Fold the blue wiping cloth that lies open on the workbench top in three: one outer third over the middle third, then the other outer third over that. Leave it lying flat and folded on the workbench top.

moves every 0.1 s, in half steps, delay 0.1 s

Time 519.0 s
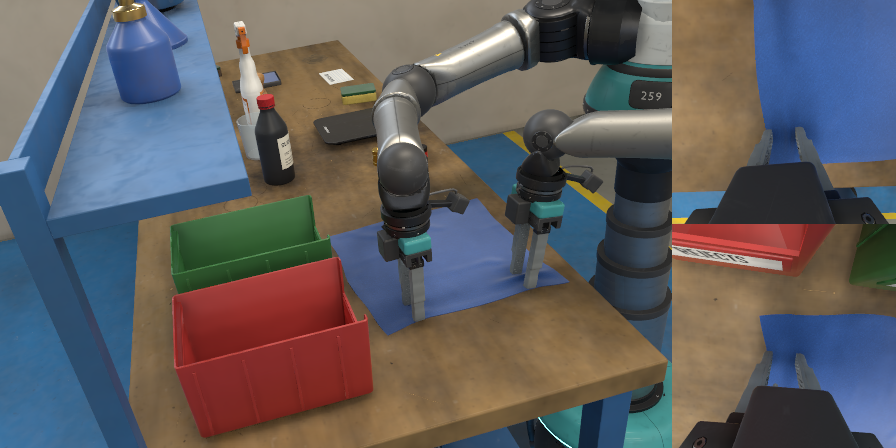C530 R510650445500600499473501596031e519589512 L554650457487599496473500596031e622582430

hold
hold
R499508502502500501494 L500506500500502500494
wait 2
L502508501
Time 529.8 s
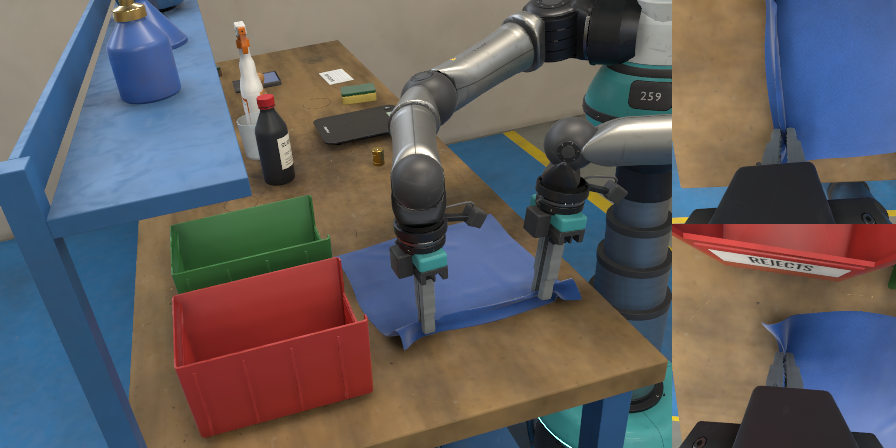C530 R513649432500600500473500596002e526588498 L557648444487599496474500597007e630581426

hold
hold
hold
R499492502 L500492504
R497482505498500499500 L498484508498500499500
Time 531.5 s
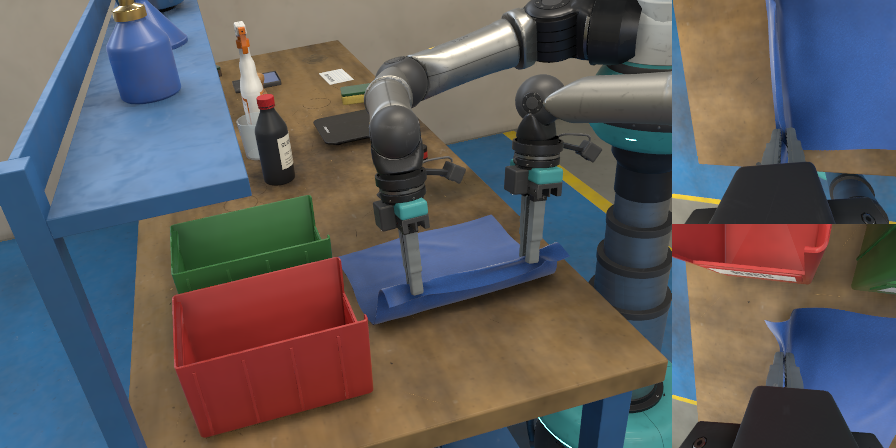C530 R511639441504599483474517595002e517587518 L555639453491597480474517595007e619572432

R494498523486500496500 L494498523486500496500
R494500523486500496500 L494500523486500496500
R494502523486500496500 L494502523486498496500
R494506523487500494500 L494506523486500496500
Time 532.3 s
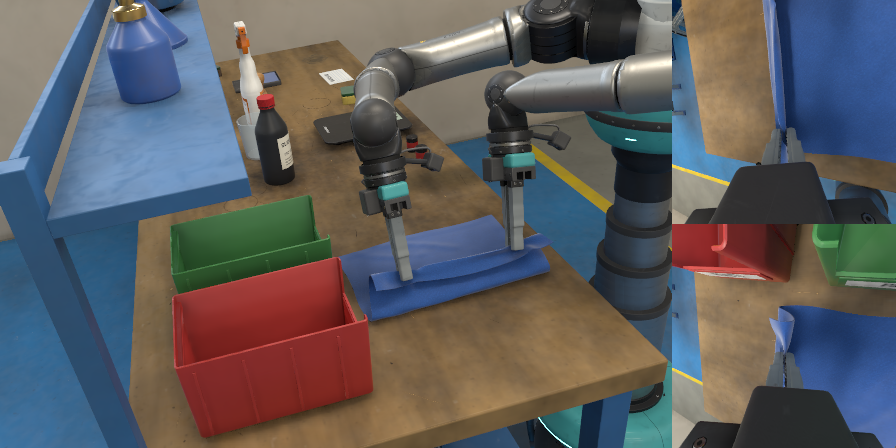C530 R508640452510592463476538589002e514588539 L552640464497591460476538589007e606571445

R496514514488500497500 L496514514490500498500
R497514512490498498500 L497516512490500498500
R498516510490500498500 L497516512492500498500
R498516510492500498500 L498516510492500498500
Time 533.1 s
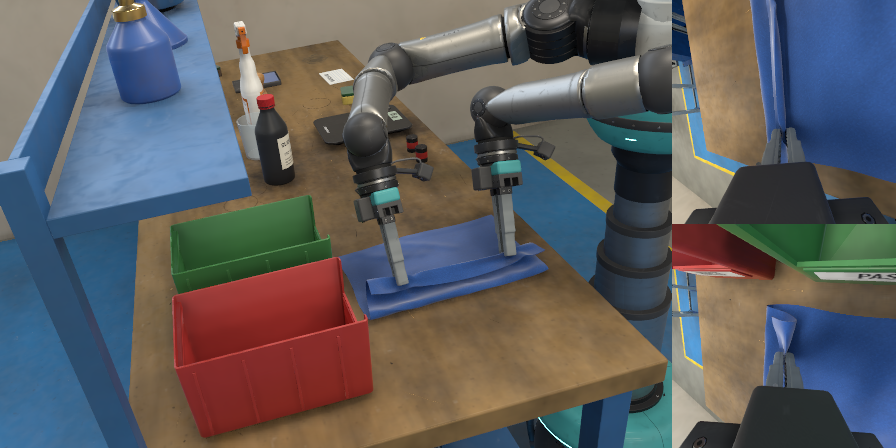C530 R507646456513587452477550584002e515589550 L551646468500586448477550583007e598574455

hold
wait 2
R500500500500500500524 L502500501502500501519
R500500500502500501500
L500500500502500501500
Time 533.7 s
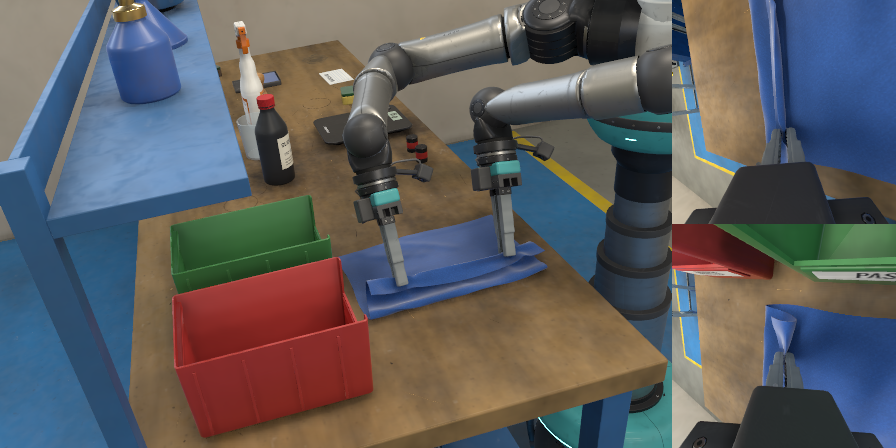C530 R507646456513587452477550584002e515589550 L551646468500586449477550584007e598574455

R499500502504500502500 L499500502504500502500
L499500502
R502500501503500499500 L499500502503500499500
R502500501503500499500 L499500502503500499500
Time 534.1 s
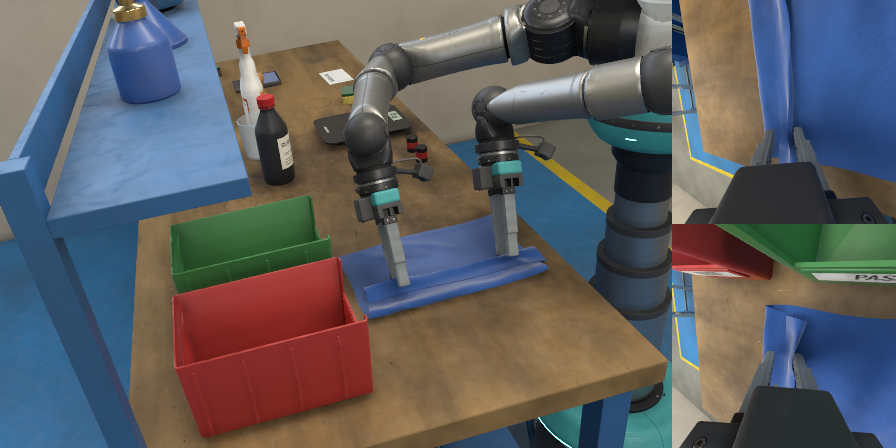C530 R507646456512588454477548585026e515589550 L551646468499587450477548585026e599574454

hold
R500500500
hold
R500500500500500500512 L500500500500500500512
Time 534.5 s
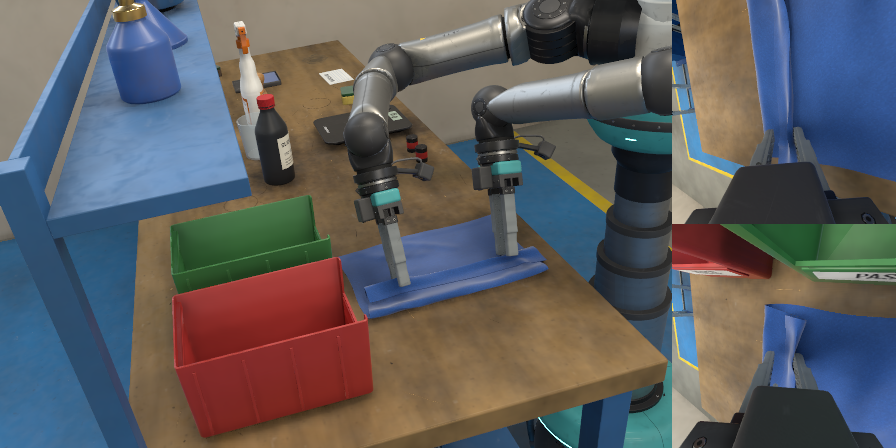C530 R507646456513588455477547585026e515589549 L551646469499587452477547585026e599574454

R500502500505500503500 L501502498505500503500e509508486
R500502500512500503500e497496483 L501502498509500504500
R500502500515500505500 L500502496514500504500
R498500499515500505500 L499502497518500504500
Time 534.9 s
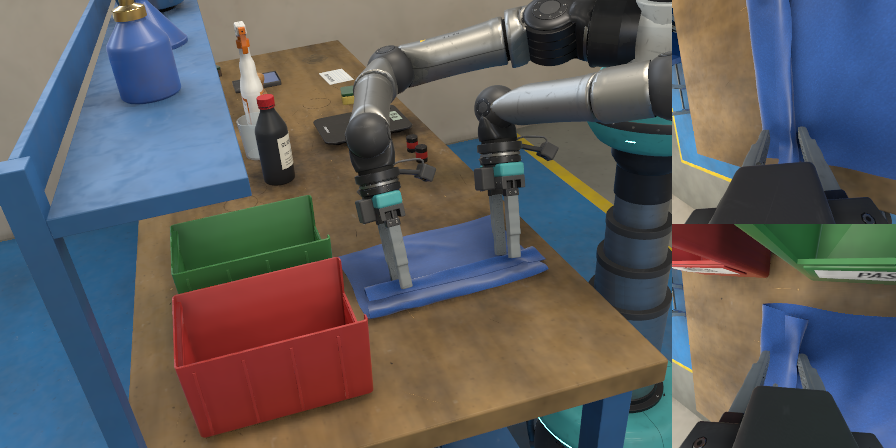C530 R507646456511591460476542588038e515590547 L551646469498590456476543587038e600575452

R502506501520500505500 L500506500520500505500
R499504502522500506500 L500504500519500507500
R499504502521500507500 L500504500521500507500
R499504502521500507500 L500504500522500506500
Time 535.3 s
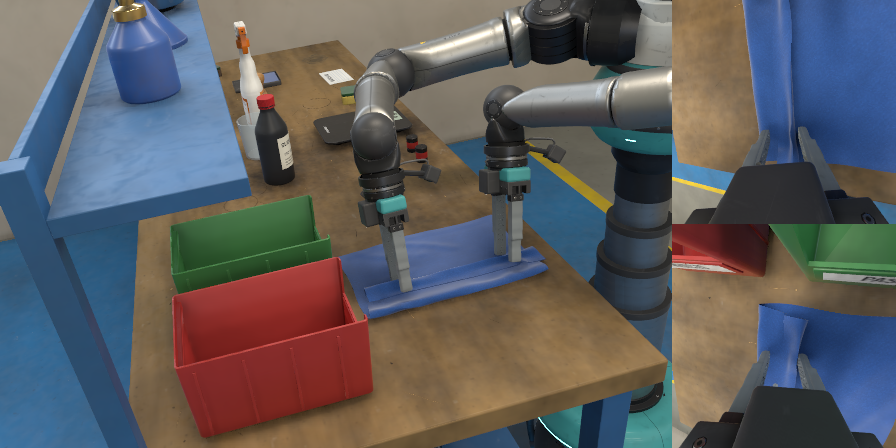C530 R507647457508596473475528593038e514589540 L551647468494595469474529592038e605576446

R499506502522500506500 L499504502522500506500
R499506502522500506500 L499504502522500506500
R499506502522500506500 L501506503522500506500
R500504500519500507500 L499504502520500505500
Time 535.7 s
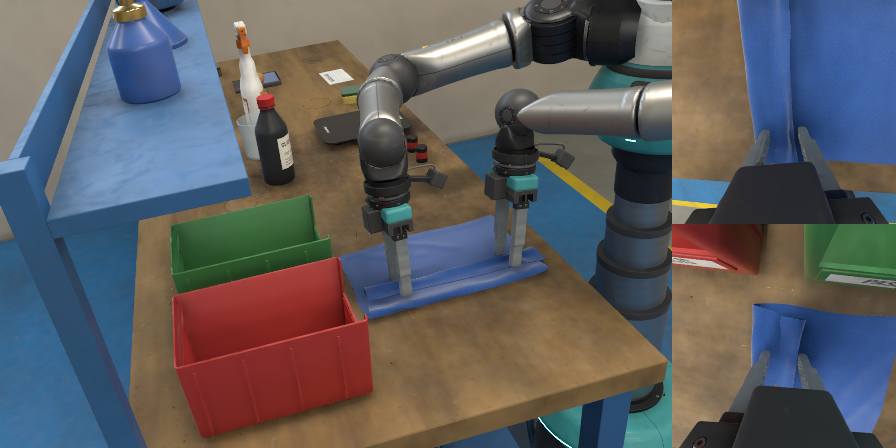C530 R507649457503599489474512596038e514589532 L551648469490598485474512596038e610578439

R500504500515500505500 L499504502515500505500
R501502503512500503500 L499504502512500503500
L499502502508500502500
R500500500502500501500
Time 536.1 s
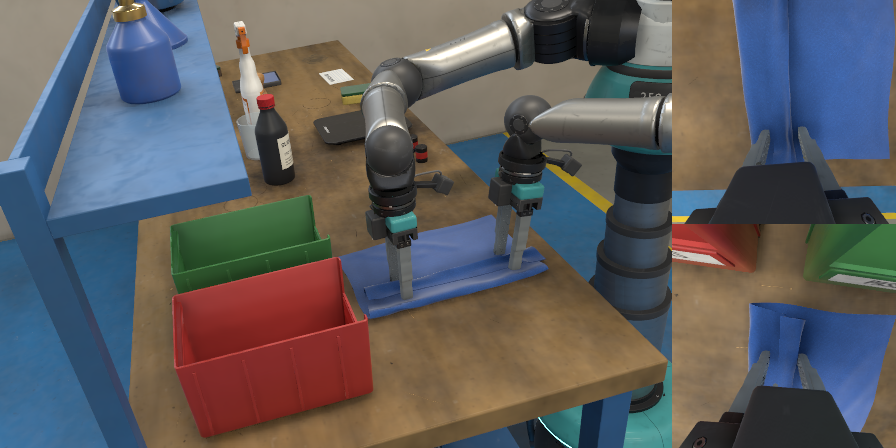C530 R507649457500600499473501596038e515589525 L551649469487599496473501596038e615581435

L500500500
hold
hold
R497500505 L499500506
R498502510 L497500512
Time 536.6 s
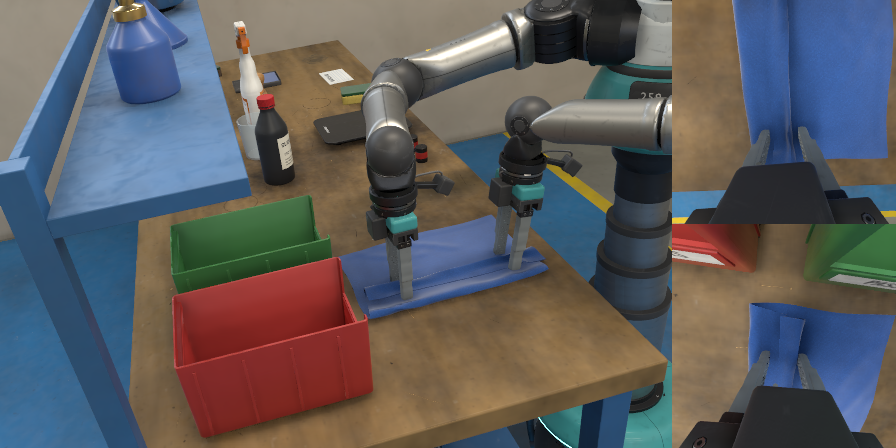C530 R507649457500600500473500596038e515589524 L551649469487599496473500596038e615581435

R497502516 L495500515
R496500518 L494500517
R494498517 L495500520
R494500517 L495500520
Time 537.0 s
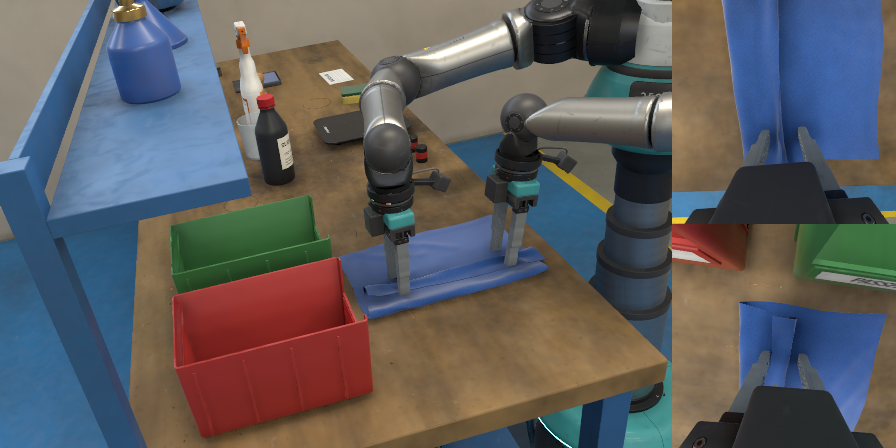C530 R506649461500600500473500596038e515589528 L550649473487599496473500596038e613582437

R493500519 L495500520
R493500519 L496500518
R497500516 L495500515
R499500513 L496500514
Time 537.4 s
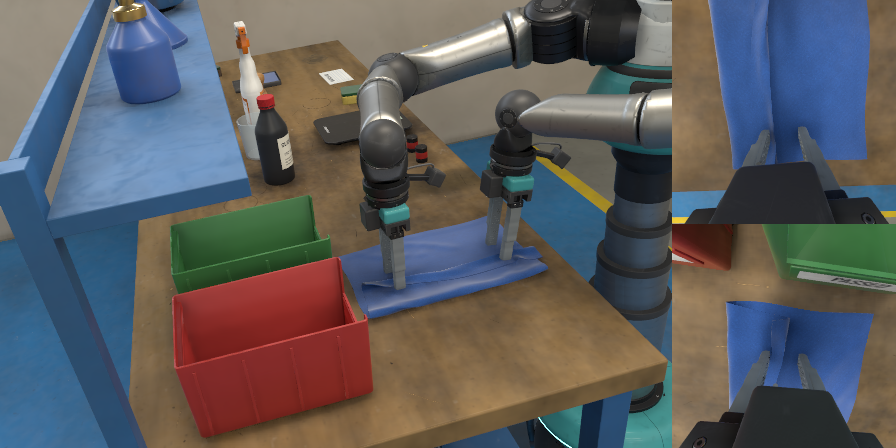C530 R505649464500600500473500596038e514589531 L549649476487599496473500596038e611582439

R499500506
hold
hold
hold
hold
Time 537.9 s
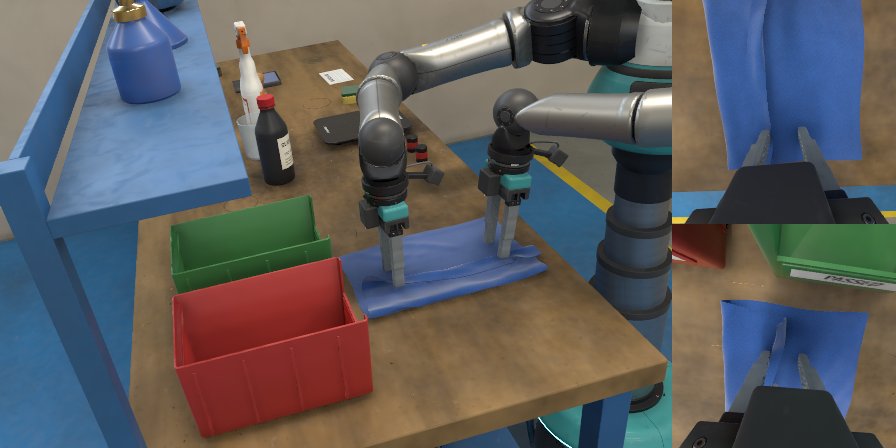C530 R504649466500600500473500596038e514589533 L548649478487599496473500596038e610582440

L500494500
L501488498
L503486495
L502490490
L506496483
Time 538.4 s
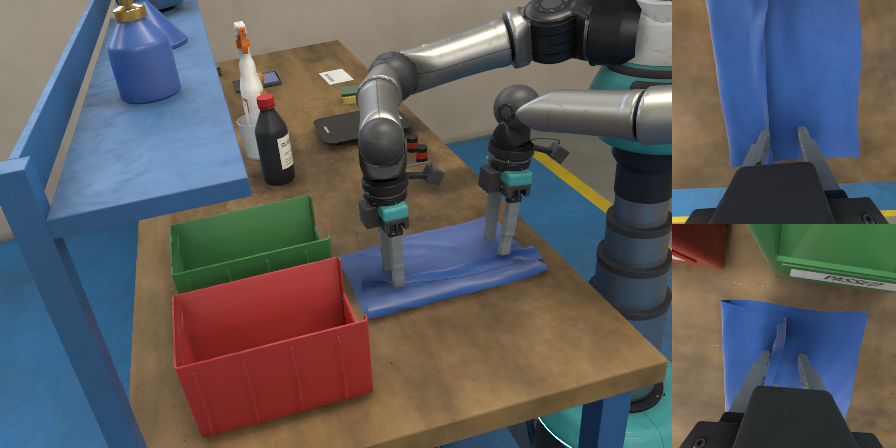C530 R504649466500600500473500596038e514589533 L549647478487599496473500596038e610581439

L507500479
L508500477
L507500479
L506504483
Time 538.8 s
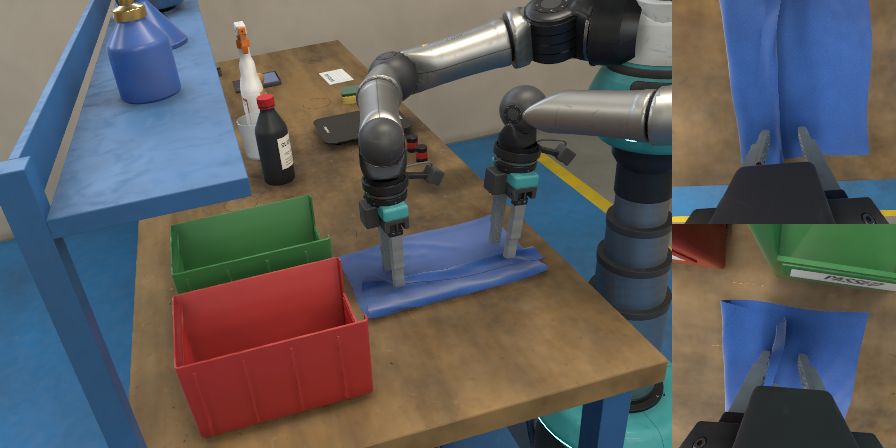C530 R504649466500600500473500596038e514589533 L550647473487599496473500596038e613580437

L503508488
L503514493
L502516496
L501510498
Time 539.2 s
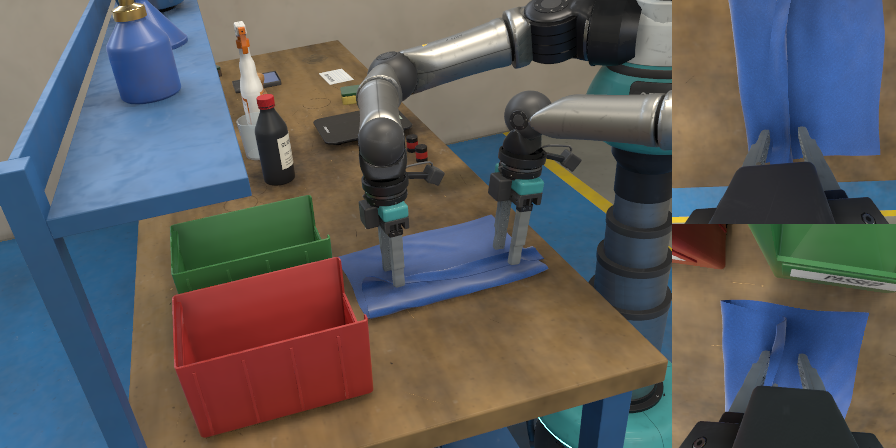C530 R504649466500600500473500596038e514589533 L551648471487599496473500596038e615581435

hold
hold
R498500504 L497500505
R497500505 L498500510
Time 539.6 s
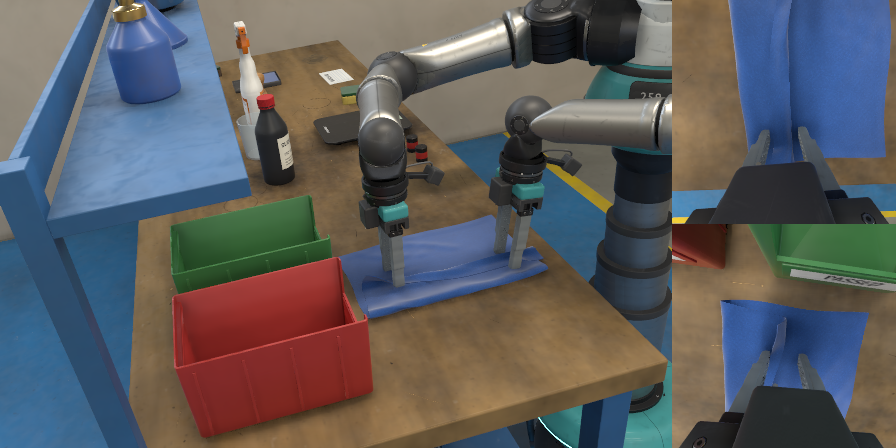C530 R504649466500600500473500596038e514589533 L551650470487599496473500596038e615582435

R499500506 L495500515
R499500506 L496500518
R498500508 L496500518
R498500508 L496500518
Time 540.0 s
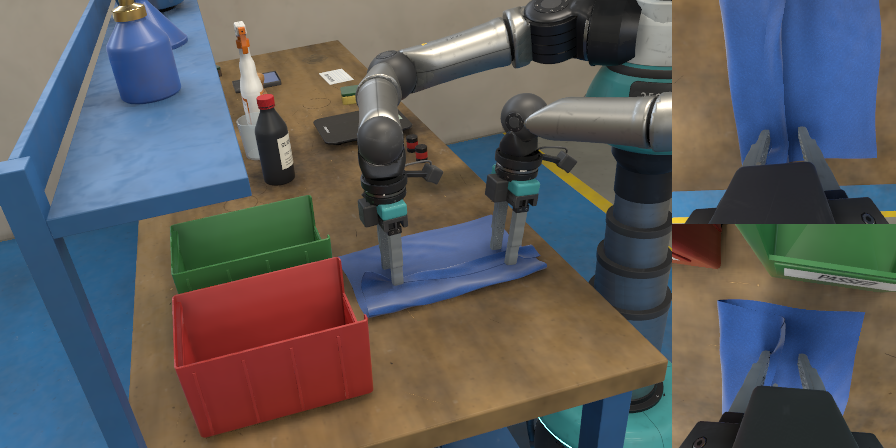C530 R504649467500600500474500596038e514588534 L550650474487599496473500596038e613582437

R500500509 L493500519
R500500509 L494500517
R498500508 L495500515
L497500512
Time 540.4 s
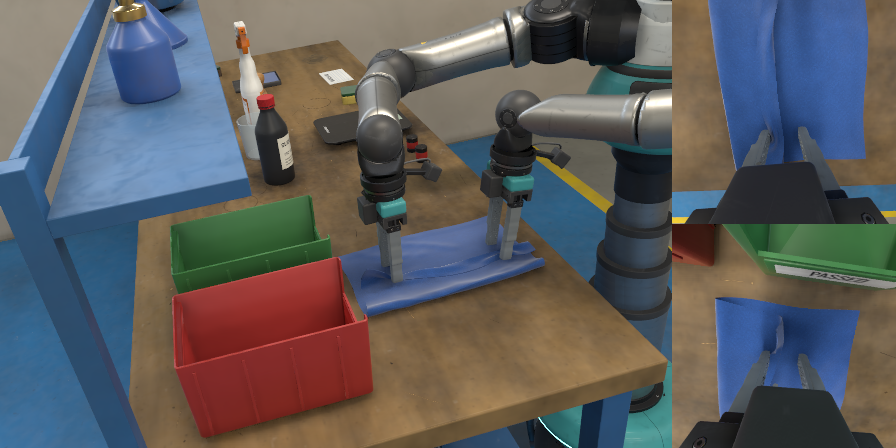C530 R504649469500600500473500596038e514588536 L549650478487599496473500596038e611582439

R499500502 L497500505
hold
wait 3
R495500497 L497500501
R489500495 L496500500
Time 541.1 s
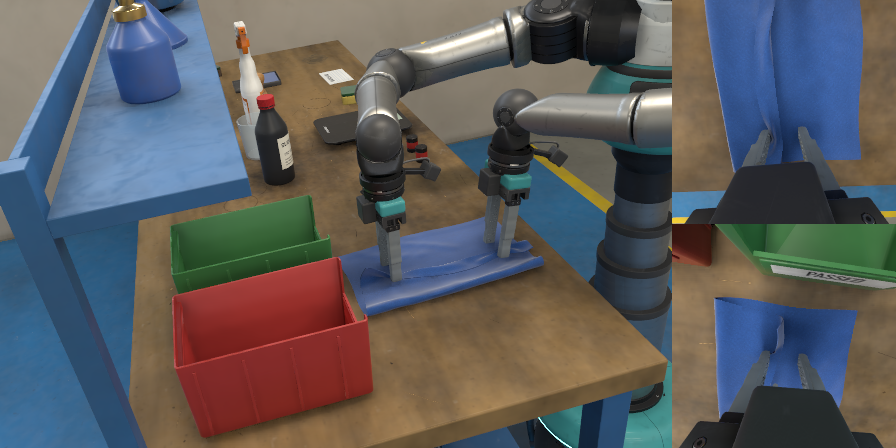C530 R504649470500600500473500596038e514588537 L549650479487599496473500596038e610582440

R485500495 L493498501
R484498497 L492498503
R485498500 L494498504
R488498503 L494496504
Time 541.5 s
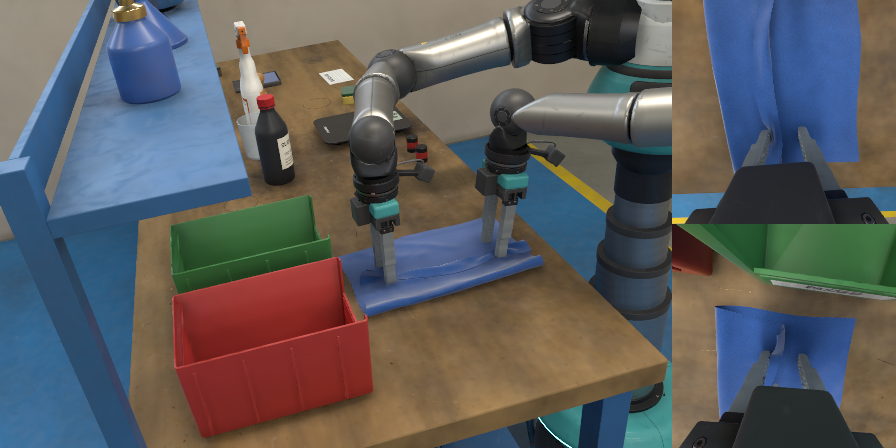C530 R501649469500600500473500596038e514588535 L547649479487599496473500596038e609582441

R490498507 L496496505
R492496507 L496498505
R496498505
hold
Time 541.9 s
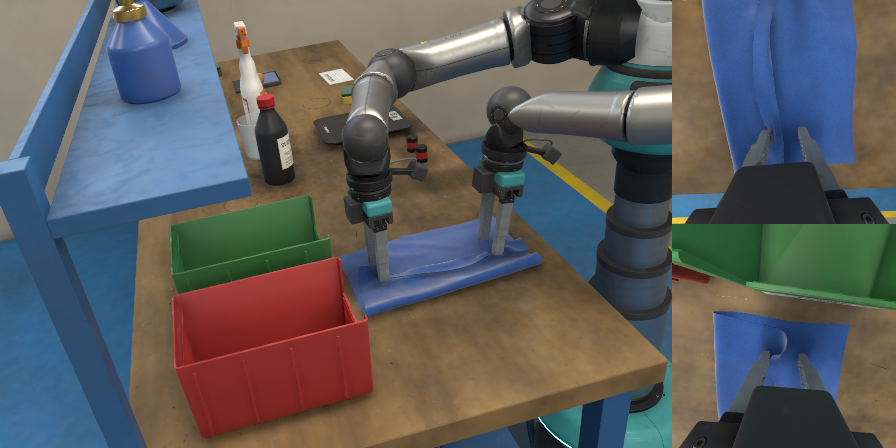C530 R499649470500600500473500596038e514588536 L546649480487599496473500596038e608582442

hold
hold
R498500504 L498496504
R499498506 L498494504
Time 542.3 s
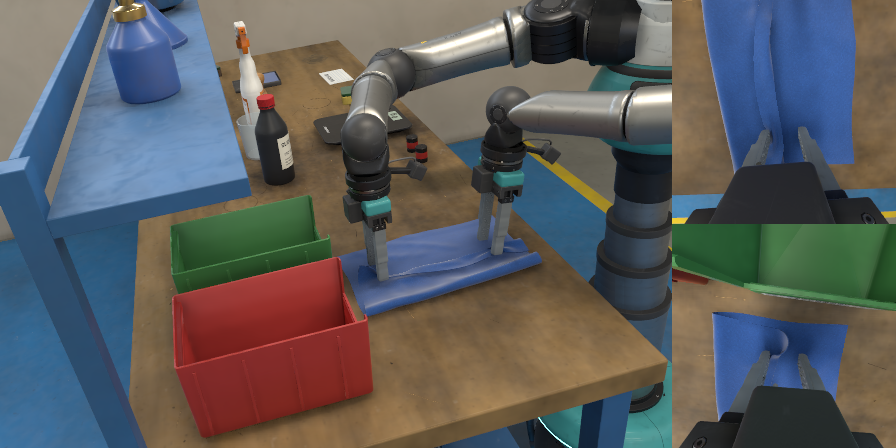C530 R498649470500600500473500596038e514588536 L546649480487599496473500596038e608582442

R500496509 L499494506
R500496509 L499492506
R498498508 L497492505
R498498508 L498494504
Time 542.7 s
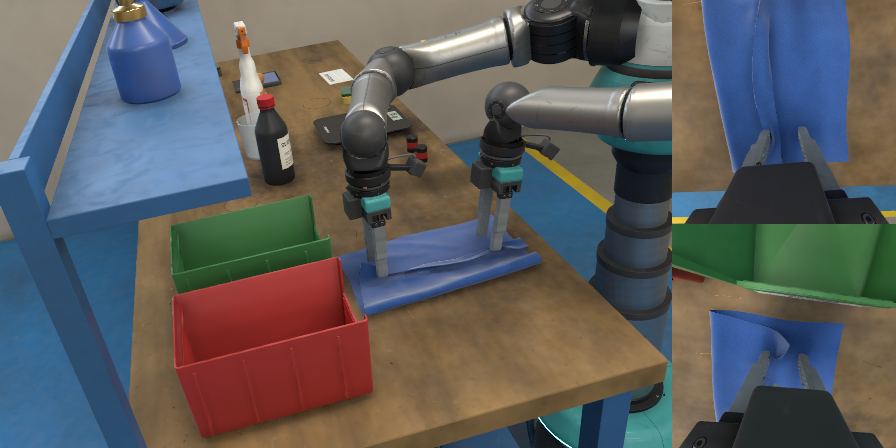C530 R498648472500600500473500596038e514587538 L546647481487599496473500596038e607581443

hold
hold
hold
hold
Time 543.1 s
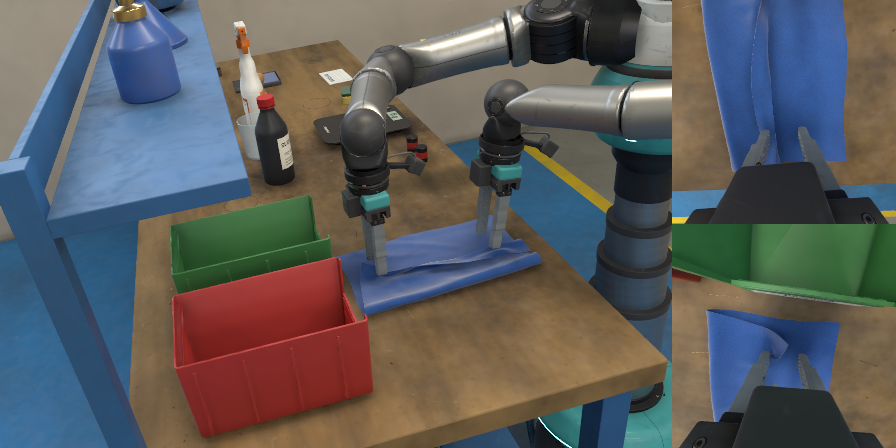C530 R498648473500600500474500596038e514587539 L546647482487599496473500596038e607580443

R502500505 L501496498
R503500512 L500492496
R506498516 L501490494
R506496516 L503490495
R506494511 L503490493
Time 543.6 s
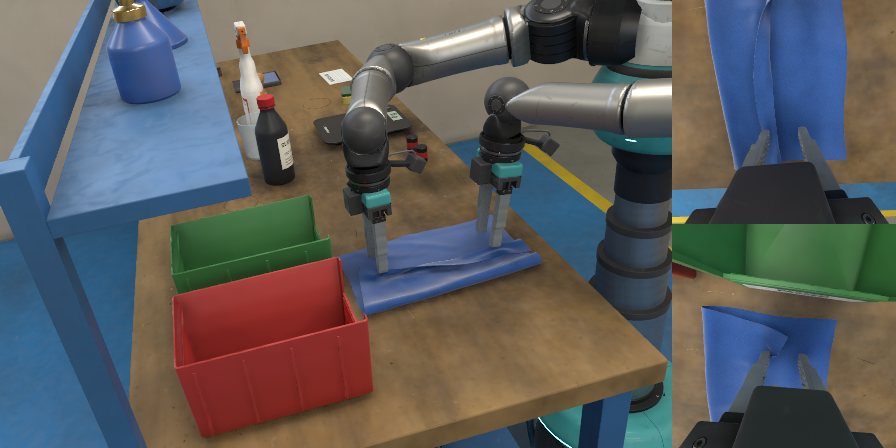C530 R499648474500600500473500596038e514587541 L546645481487599496473500596038e607580443

R505492509 L503490493
R504486506 L502492490
R505482504 L502492490
R504480500 L502492490
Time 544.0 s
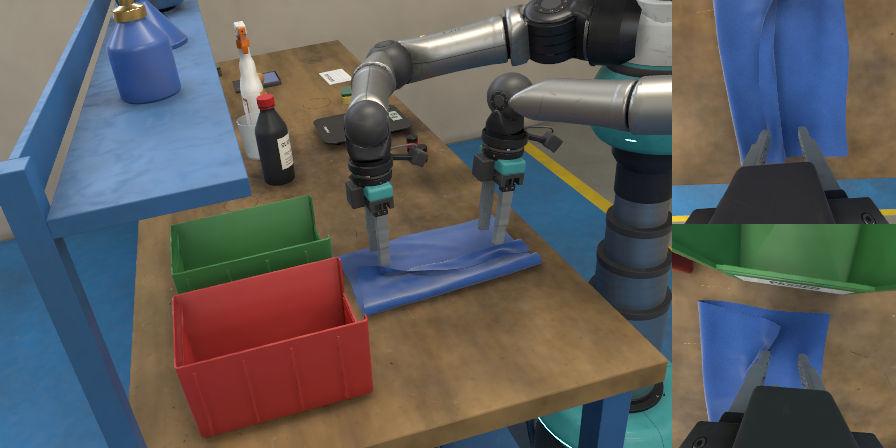C530 R500646477500600500474500596038e514586543 L546643479487599496473500596038e608579441

R503482499 L502494492
R503490499
hold
hold
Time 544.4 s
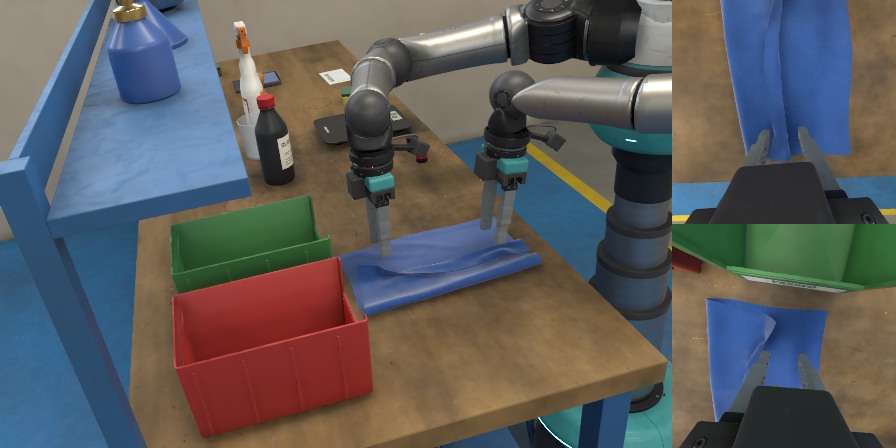C530 R501642477500600500473500596038e514585543 L547642478487599496473500596038e609578440

hold
R493500490 L507502499
R485500480 L512504497498500499500
R481500474e498496471 L515506496
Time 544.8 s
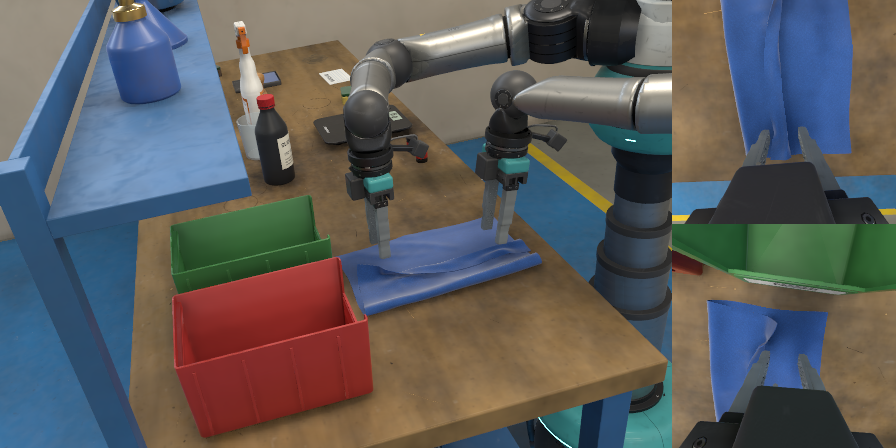C530 R500642476500600500474500596038e514585543 L548642478487599496473500596038e610578440

R481500474 L516508499497500501500
R482500476 L516510499496500500500
R486500478 L514510498
R488502483 L512512499498500499500
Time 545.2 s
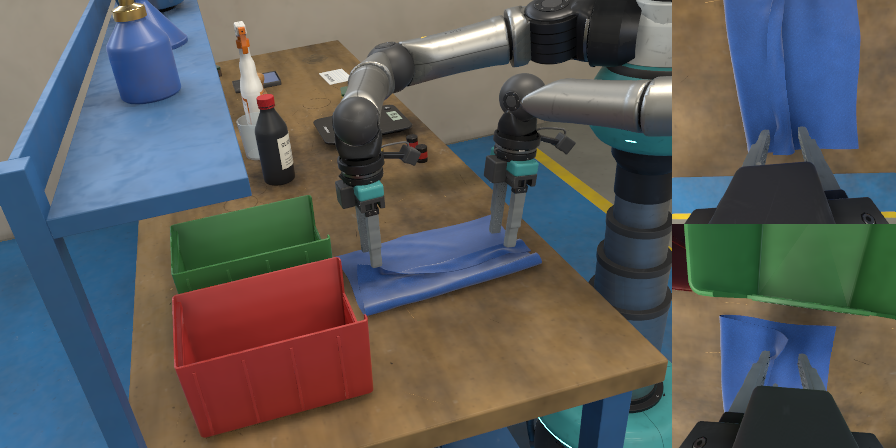C530 R496642470500600500474500596038e513585536 L551644477487599494473503596038e611578439

R492506489 L507514499498500499500
R496514494 L504516500496500498500
R499524497 L502518501
R499528497 L502518501
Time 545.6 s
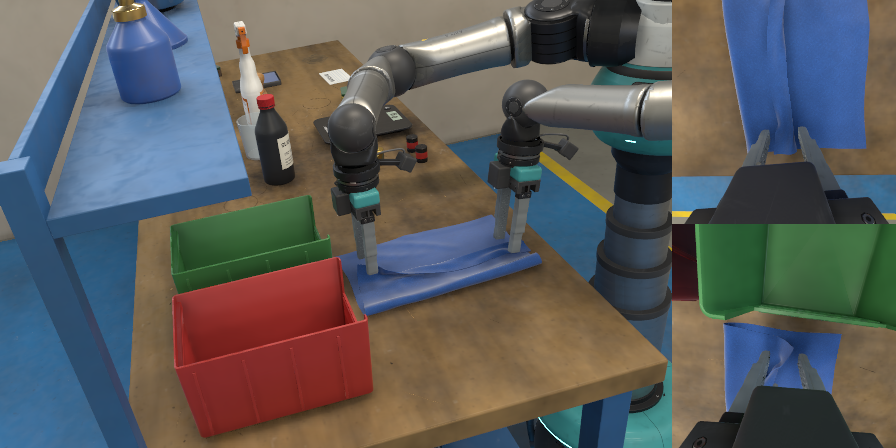C530 R494644468500600500473500596038e514586533 L552647477488599492473504596038e611579438

R499526497 L502514501
R500514500 L500508500
L500502500498500499500
hold
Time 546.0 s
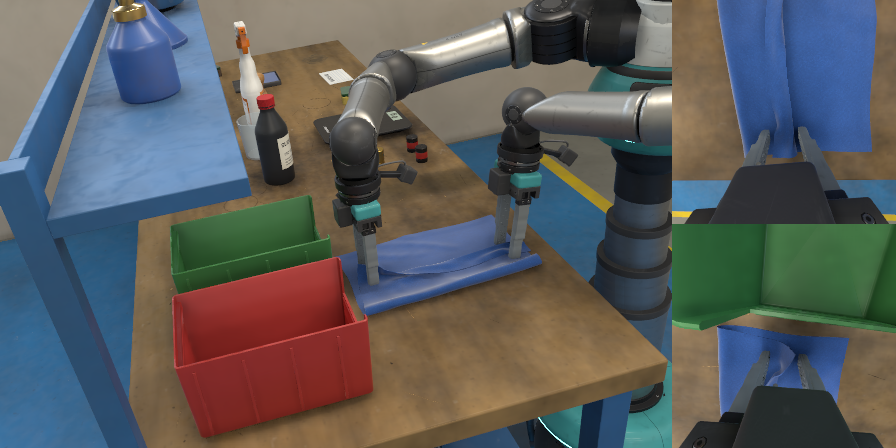C530 R494648468500600500473500596038e514588533 L553650477488599492473505596038e611581439

hold
R500500500500500500493 L499500502500500500493
R499500502 L497500505
hold
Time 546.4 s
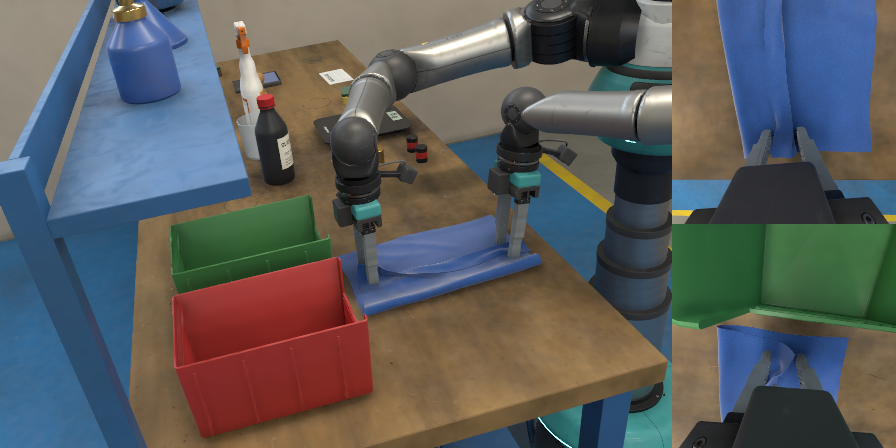C530 R494648468500600500473500596034e514588533 L553650477488599491473506596035e611581439

hold
hold
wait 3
R500500500500500500493 L501500503500500500493
L499500506
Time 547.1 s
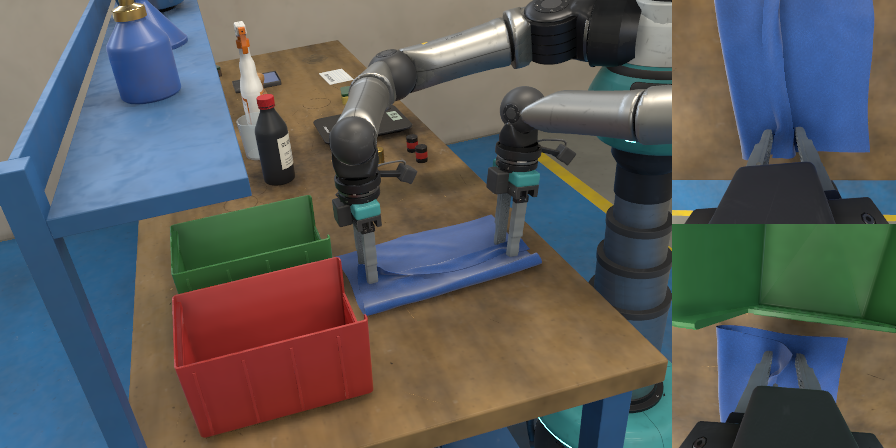C530 R494648468500600500473500596031e514588533 L552650478488599491473506596031e610581440

hold
L499500502
hold
hold
hold
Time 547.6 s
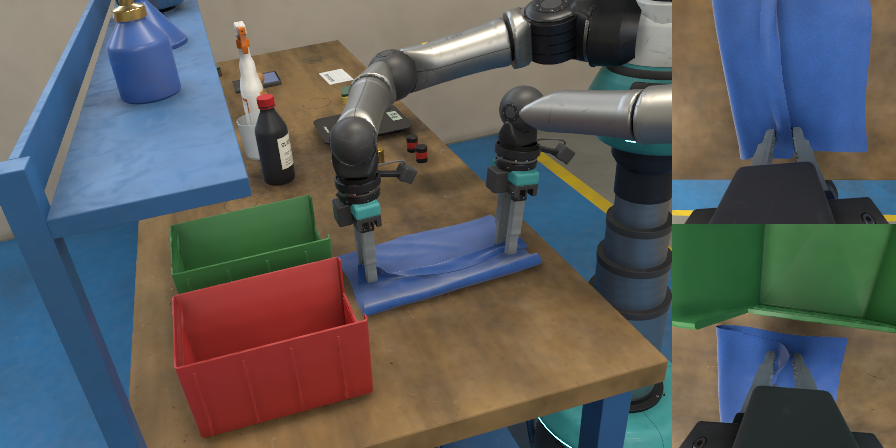C530 R494648468500600500473500596024e514588533 L552650479488599491473506596024e610581440

hold
R500500500500500500493 L498500504500500500490
L499500506500500500490
L499500506
hold
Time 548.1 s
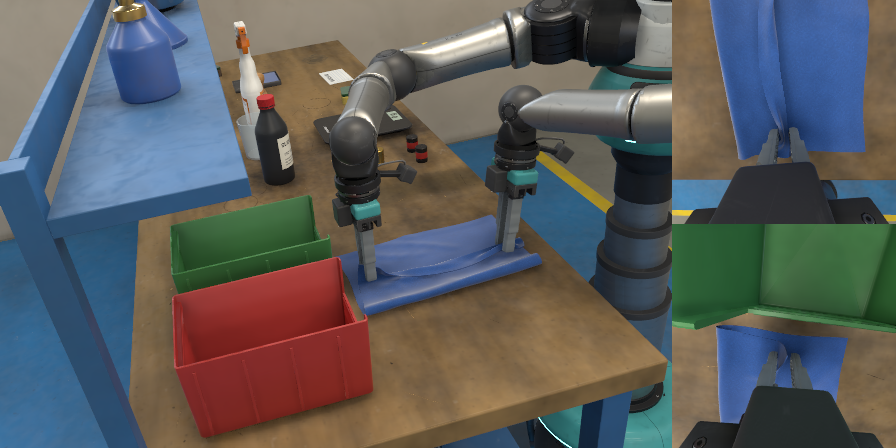C530 R494648468500600500473500596017e514588533 L552650479488599491473506596014e609581440

hold
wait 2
L500500500500500500506
hold
L500500500500500500497
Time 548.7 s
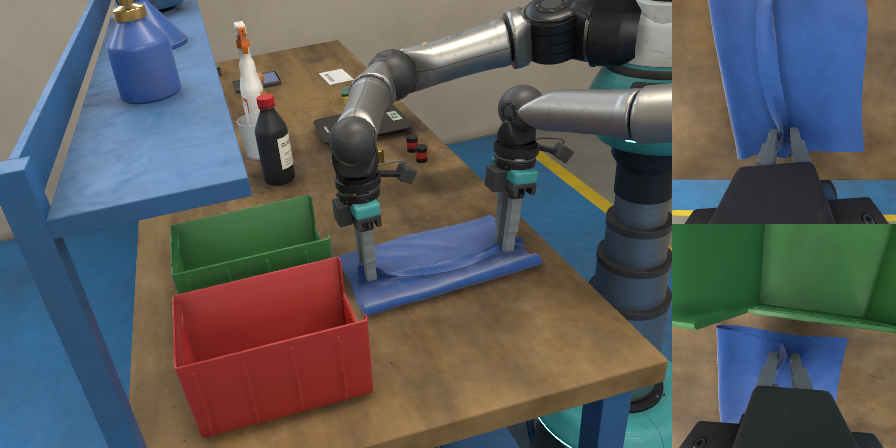C530 R494648468500600500473500596017e514588533 L552650480488599491473506596020e609581441

hold
R500500500500500500494 L500500500500500500494
L498500504
hold
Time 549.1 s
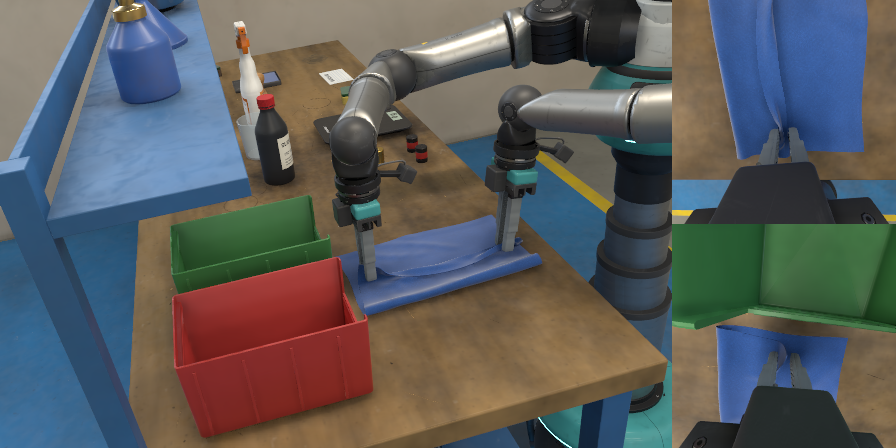C530 R494648468500600500473500596012e514588533 L552650480488599491473506596012e609581441

hold
L500500500
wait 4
R500500500500500500489 L499500502500500500494
L498500504500500500494
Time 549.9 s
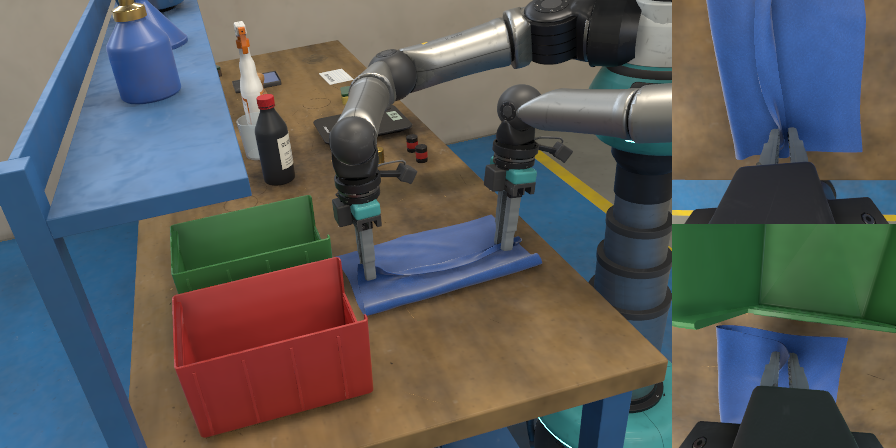C530 R494648468500600500473500596011e514588533 L552650480488599491473506596012e609581441

L498500504500500500495
L500500504
hold
hold
